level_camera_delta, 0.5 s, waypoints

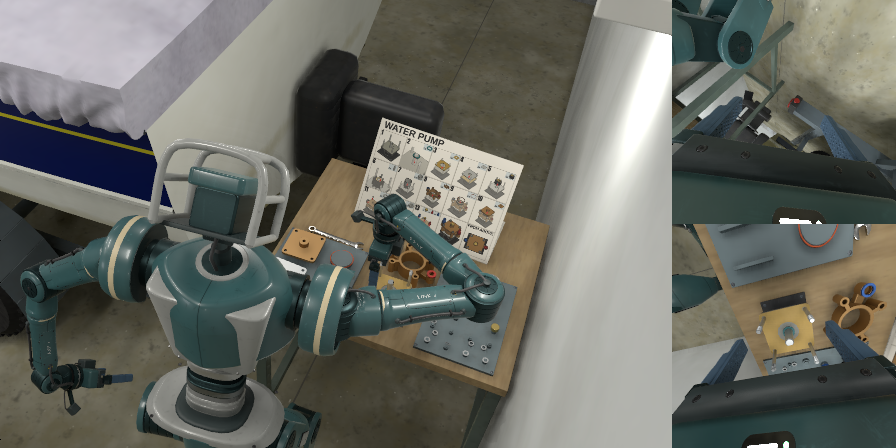R 192 1335 1126, 0 100 1, 37 -1 93, 110. L -522 1726 1025, 61 64 46, -79 46 41, 110. Base. Camera 2283, 4 72 69, 100 -6 0

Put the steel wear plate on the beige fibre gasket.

R377517533499500500500 L500501501 B500500500
